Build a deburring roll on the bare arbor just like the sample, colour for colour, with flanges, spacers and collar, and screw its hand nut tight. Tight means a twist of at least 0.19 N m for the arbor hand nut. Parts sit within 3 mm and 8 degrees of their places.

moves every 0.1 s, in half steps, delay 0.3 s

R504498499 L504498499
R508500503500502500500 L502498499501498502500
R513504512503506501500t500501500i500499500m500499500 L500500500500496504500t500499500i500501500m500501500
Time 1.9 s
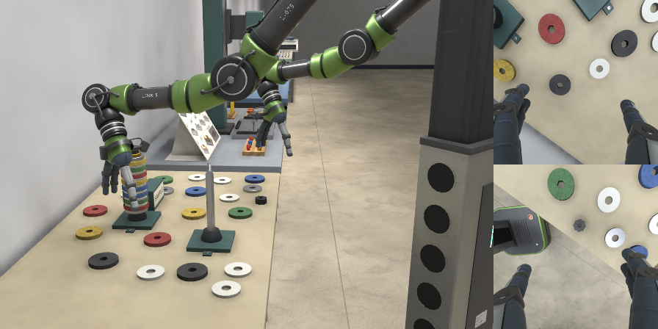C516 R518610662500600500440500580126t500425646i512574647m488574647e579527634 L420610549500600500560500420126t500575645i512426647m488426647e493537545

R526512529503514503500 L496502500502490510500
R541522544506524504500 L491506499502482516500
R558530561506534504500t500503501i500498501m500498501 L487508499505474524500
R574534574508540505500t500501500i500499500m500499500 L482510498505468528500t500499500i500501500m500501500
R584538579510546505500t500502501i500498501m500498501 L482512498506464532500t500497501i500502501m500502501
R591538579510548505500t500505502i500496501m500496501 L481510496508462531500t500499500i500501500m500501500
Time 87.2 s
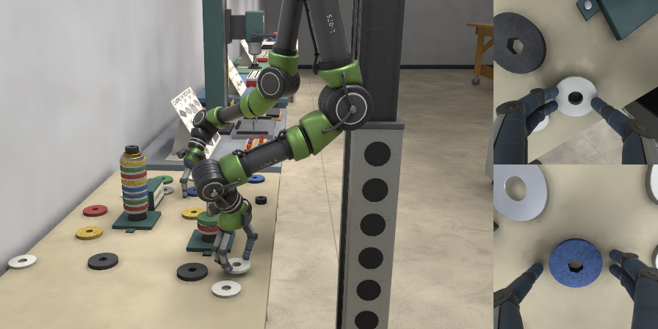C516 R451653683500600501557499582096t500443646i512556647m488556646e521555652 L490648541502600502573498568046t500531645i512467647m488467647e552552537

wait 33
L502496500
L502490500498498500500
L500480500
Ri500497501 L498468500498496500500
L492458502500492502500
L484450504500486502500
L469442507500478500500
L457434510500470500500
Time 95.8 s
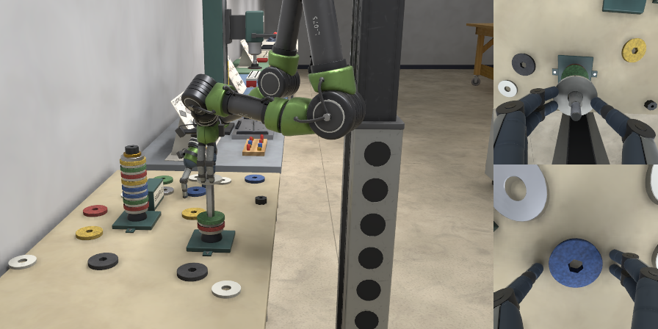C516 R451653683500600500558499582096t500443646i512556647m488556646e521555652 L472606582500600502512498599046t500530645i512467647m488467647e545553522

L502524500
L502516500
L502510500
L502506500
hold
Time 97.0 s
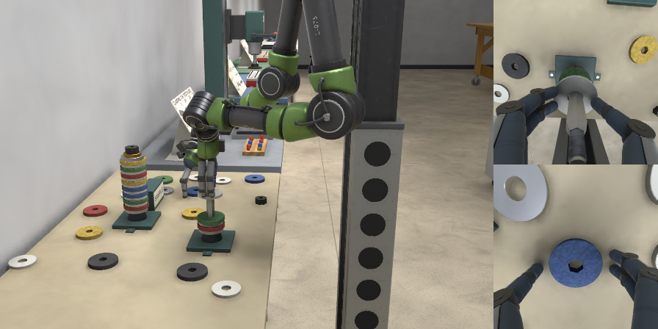C516 R451653683500600501558499582096t500443646i512556647m488556646e521555652 L472616582500600502512498599046t500531645i512467647m488467647e545553522

hold
hold
hold
hold
hold
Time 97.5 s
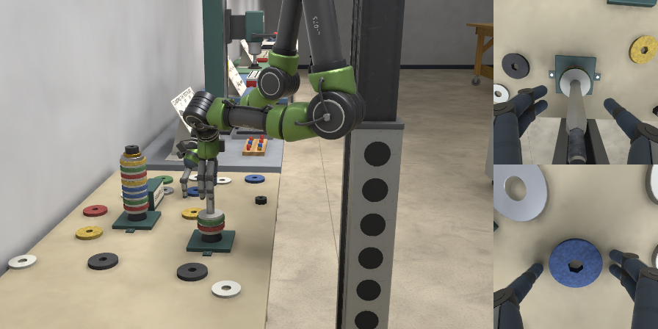C516 R451653683500600501558499582096t500443646i512556647m488556646e521555652 L472616582500600502512498599083t500551645i512450647m488451647e545553522

Rt500505500i500494500m500494500
Ri500495500
Rt500505500i500495500m500494500
Rt500505500i500494500m500494500
Rt500505500m500494500
Rt500505500i500494500m500494500
Rt500505500i500494500m500494500
Rt500505500i500494500m500494500
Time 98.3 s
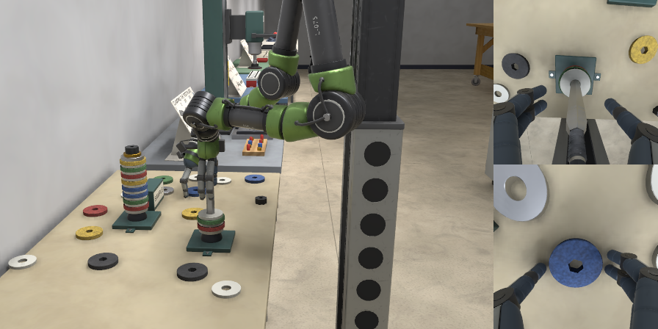C516 R451653683500600500558500582084t500449645i512552646m488548646e521555652 L472616582500600502512498599084t500551645i512450647m488451647e545553522

Rt500505500i500494500m500495500
R500500500t500505500i500494500m500495500
R500498500t500500501i500494501m500500501
Ri500494501
Ri500494501
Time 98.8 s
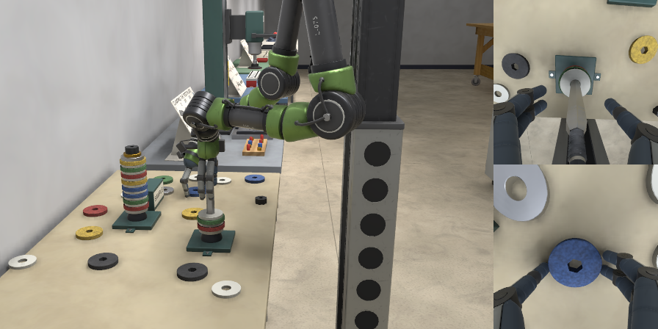C516 R451653683500600500558500582073t500454645i512546646m488542646e521555652 L472616582500600502512498599084t500551645i512450647m488451647e545553522

Rt500503500i500499500m500498500
Rt500508499i500497500m500495499
Rt500512499i500494500m500492499
Ri500493500
Rt500511499i500491499m500491499
hold
R502498500 L502496500
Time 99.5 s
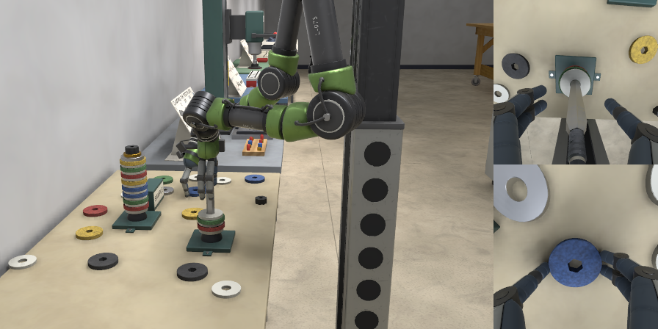C516 R450653683500600500558500582069t500455645i512542647m488541646e521555652 L472616582500600502512498599084t500551645i512450647m488451647e545553522

R502492500 L502488500
R502482500 L502470500
R502468500 L502448498
R501454496 L502422498498500500500
R500440492 L502400498
R498428480500498500500 L498384492
R494418464500496500500 L491380479498498498500
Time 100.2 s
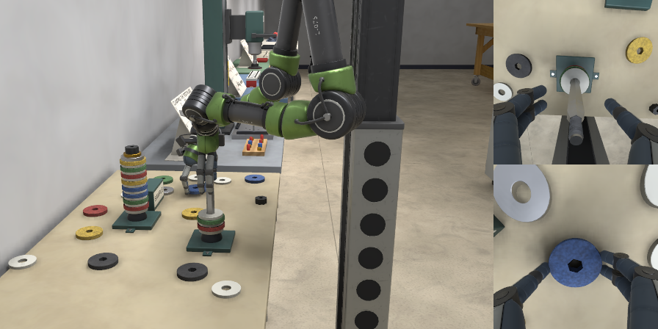C516 R450650683500600500558500582069t500455645i512542646m488541646e522555652 L472610582500600502512498599084t500551645i512450647m488451647e545553522

R492414445500494500500 L481398453498494498500t500499500i500501500m500501500
R488414427500492500500 L472436420498492498500
R489414414500492500500 L464474395500488500500t500497500m500502500
R489414408498490500500 L458504380500488500500t500499500i500501500m500501500
R492416403498490500500 L460528378498486500500t500497500i500502500m500502500
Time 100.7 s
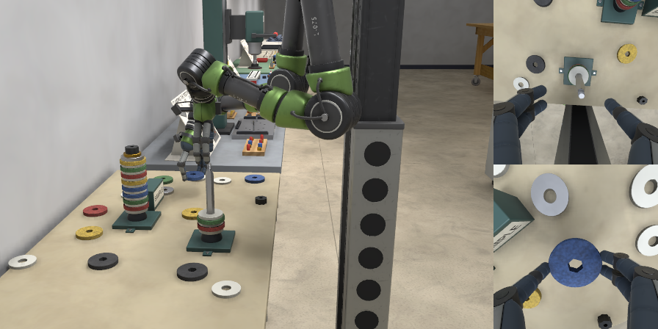C516 R449635677500600500556500583069t500455645i512542646m488541646e528556647 L470589578500600501510499599083t500551645i512450647m488451647e544554524

R494418403498490500500 L469548380498486500500t500499500m500501500
R499420404498490500500 L482566385498486500500
R503420403498490500500 L494584393498488500500
R506422402498490500500 L506596400498488500500
R510426399500490500500 L511602405498488500500
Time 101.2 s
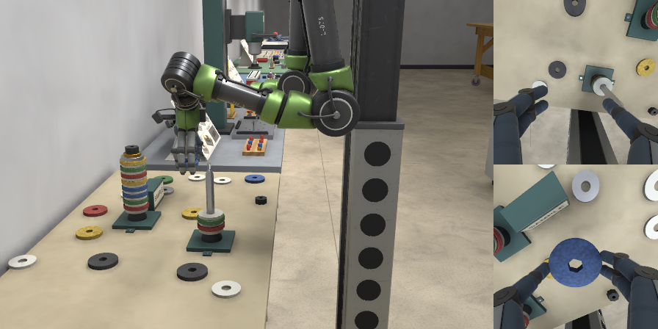C516 R447618658500600500550500586069t500455645i512542646m488541646e535556643 L462591555500600501502499600079t500548645i512452647m488452646e545554532

R513432396500490500500 L521604411498490500500
R517436396498488500500 L530604417498490500500
R521440393498488498500 L547604428498492500500
R527446391498488498500 L562604439498494500500
R532452388498488500500 L570602447498494500500
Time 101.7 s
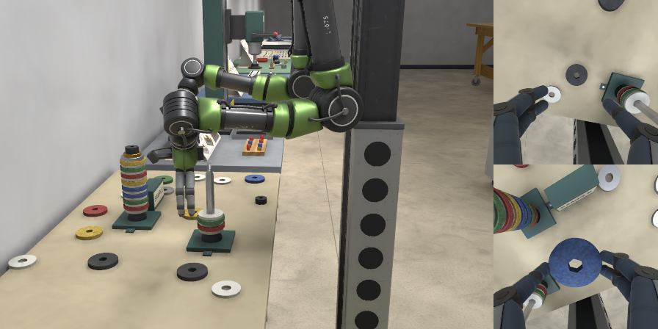C516 R448603638500600501544499590069t500456645i512542646m488541646e540556643 L462610535500600501493499600079t500548645i512452647m488452646e547553539

R538460387498488500500 L573600453
R542470388498488500500 L571594459498496500500
R548480387498488500500 L564586465
R552488388498486500500 L556578475
R557494391498486498500 L545570482
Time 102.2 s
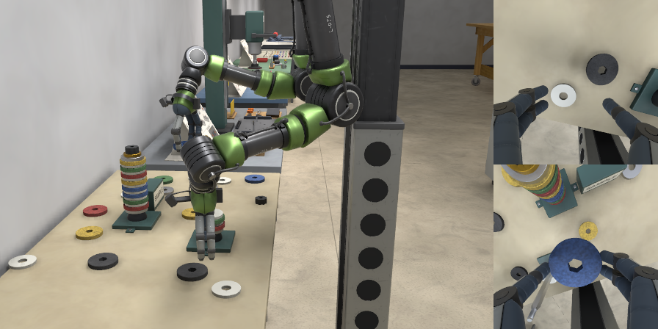C516 R453593616500600501536499593069t500456645i512542646m488541646e543556645 L474631523500600501489499599079t500548645i512452647m488452646e547552547

R559496398498488498500 L533560491
R557498409498490500500 L521552495
R552498423498490500500 L512540497
R545500438498492500500 L506528499
R535498455 L502516500
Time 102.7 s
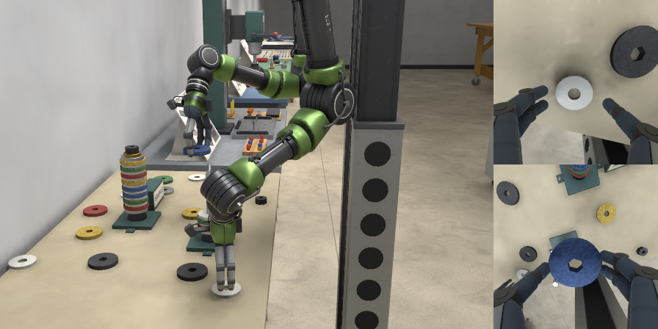C516 R464591594500600500528500596069t500456645i512542646m488541646e543556649 L484646519500600500488500599079t500548645i512452647m488452646e544552551

R526498470500496498500
R516498482
hold
R503500497
R502500500498500500500
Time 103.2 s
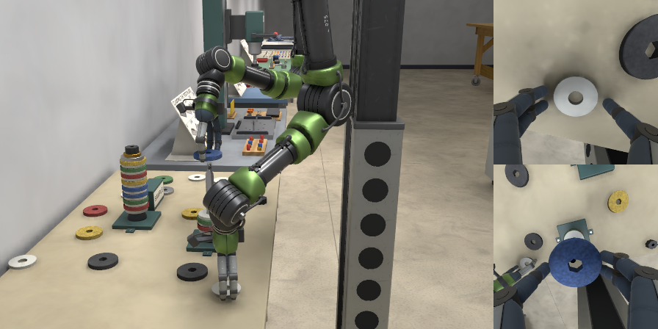C516 R471591583500600500523500597069t500456645i512542646m488541646e542556651 L485651518500600500488500599079t500548645i512452647m488452646e543553551

hold
hold
R502502500
R502508500
R502514500
R502520500
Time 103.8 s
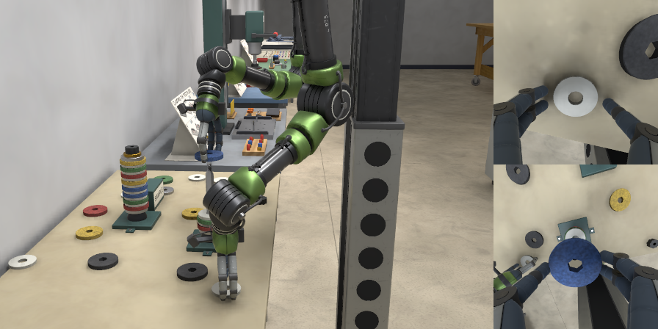C516 R472591582500600500523500597069t500456645i512542646m488541646e542556651 L485651518500600500488500599079t500548645i512452647m488452646e543553550

R502522500
R502526500
R502526500
R502526500
R502526502
